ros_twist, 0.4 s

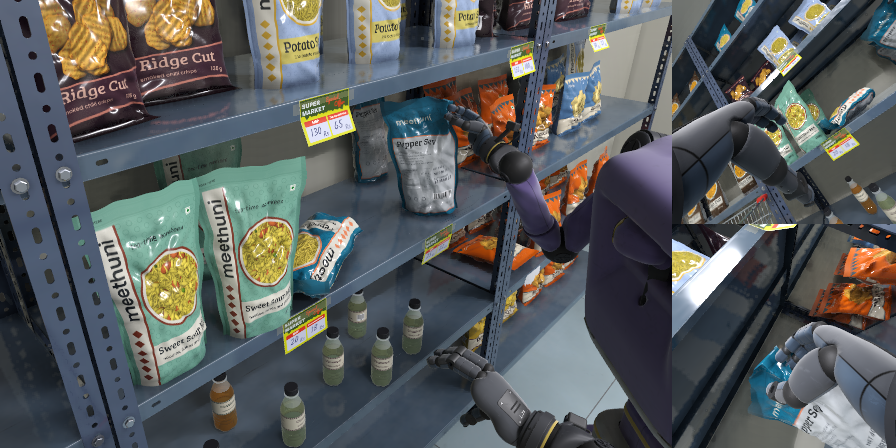R 460 -451 1186, 89 -26 37, -27 -96 0, 29, tips 17 18 106, 26 63 107, 7 63 107. L 565 218 974, 63 -57 -53, -41 34 -85, 83, tips 17 11 104, 26 -92 107, 7 -92 107. Camera 732 795 1547, 0 -89 -46, -100 0 -1

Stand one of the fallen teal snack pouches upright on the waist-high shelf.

right_twist: {linear: {x: 0.001, y: -0.030, z: 0.006}, angular: {x: 0.00, y: 0.00, z: 0.00}}
right_gripper: {position: 0.037}
right_thumb: {thumb_x: 0.000, thumb_y: 0.000, thumb_z: 0.000}
right_index: {index_x: 0.000, index_y: 0.005, index_z: 0.000}
right_middle: {middle_x: 0.000, middle_y: 0.000, middle_z: 0.000}
left_twist: {linear: {x: 0.000, y: 0.000, z: 0.000}, angular: {x: 0.00, y: 0.00, z: 0.00}}
left_gripper: {position: 0.083}
left_thumb: {thumb_x: 0.000, thumb_y: 0.000, thumb_z: 0.000}
left_index: {index_x: 0.000, index_y: 0.000, index_z: 0.000}
left_middle: {middle_x: 0.000, middle_y: 0.000, middle_z: 0.000}
